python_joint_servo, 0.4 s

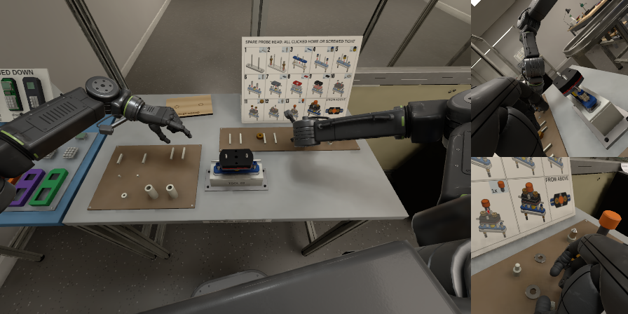R joints 94 59 -126 110 33 -74 159, 533 -353 20, 44 10 -89, 23 -97 0, 15, tips 14 20 90, 14 59 91, 6 36 62, -8 34 55, -18 33 50. L joints 78 34 -85 71 144 -74 -87, 518 60 133, -15 -40 -90, 32 84 -43, 46, tips 12 1 103, 13 -79 103, 5 -36 62, -8 -33 55, -18 -32 50. Torso joints 740. Base. Head -13 53. Camera 126 -17 535, 58 -13 -80, -23 -97 0
right.servo_j([1.632, 1.025, -2.195, 1.922, 0.580, -1.300, 2.781])
right.gripper.move(0.015)
right.move_thumb(0.014, 0.020, 0.090)
right.move_index(0.014, 0.059, 0.091)
right.move_middle(0.006, 0.036, 0.062)
right.move_ring(-0.008, 0.034, 0.055)
right.move_little(-0.018, 0.033, 0.050)
left.servo_j([1.367, 0.599, -1.487, 1.243, 2.514, -1.283, -1.518])
left.gripper.move(0.046)
left.move_thumb(0.012, 0.001, 0.103)
left.move_index(0.013, -0.079, 0.103)
left.move_middle(0.005, -0.036, 0.062)
left.move_ring(-0.008, -0.033, 0.055)
left.move_little(-0.018, -0.032, 0.050)
torso.move(0.740)
base.move(0.000, 0.000, 0.000)
head.move(-0.228, 0.931)

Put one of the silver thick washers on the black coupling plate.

right.servo_j([1.622, 1.027, -2.199, 1.901, 0.554, -1.244, 2.746])
right.move_thumb(0.014, 0.019, 0.090)
right.move_middle(0.006, 0.037, 0.062)
right.move_little(-0.018, 0.033, 0.051)
left.servo_j([1.367, 0.599, -1.487, 1.242, 2.514, -1.284, -1.518])
left.move_thumb(0.012, 0.001, 0.102)
left.move_ring(-0.008, -0.033, 0.054)
head.move(-0.227, 0.930)
